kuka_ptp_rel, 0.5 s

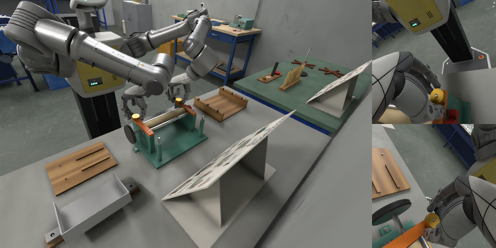R joints 119 30 -118 72 -35 104 15, 541 -39 130, 0 1 -100, -86 -51 -1, 30, tips 15 27 134, 27 74 136, 6 73 134, -11 46 61. L joints 109 60 -95 97 151 -87 -98, 540 179 129, 1 1 -100, 86 52 1, 30, tips 15 -26 134, 26 -72 134, 6 -72 136, -11 -45 62. Torso joints 580. Base. Camera 1074 -294 554, -55 56 -62, 67 74 7

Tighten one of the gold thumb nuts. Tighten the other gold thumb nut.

R: PTP_REL {A1 5.48, A2 1.20, A3 7.54, A4 15.38, A5 -30.31, A6 -5.57, A7 -42.22}
R: GRIP(26.4)
R: SET_thumb({thumb_x 0.9, thumb_y 8.3, thumb_z -1.2})
R: SET_index({index_x -0.6, index_y -9.5, index_z -1.0})
R: SET_middle({middle_x 0.5, middle_y -1.0, middle_z 0.1})
R: SET_ring({ring_x 0.0, ring_y -1.0, ring_z 8.5})
L: PTP_REL {A1 10.77, A2 14.19, A3 -13.99, A4 21.18, A5 -11.82, A6 41.67, A7 55.38}
L: GRIP(28.4)
L: SET_thumb({thumb_x 0.4, thumb_y -5.5, thumb_z -0.2})
L: SET_middle({middle_x 0.9, middle_y 10.8, middle_z -0.9})
L: SET_ring({ring_x 0.0, ring_y 0.6, ring_z 7.9})
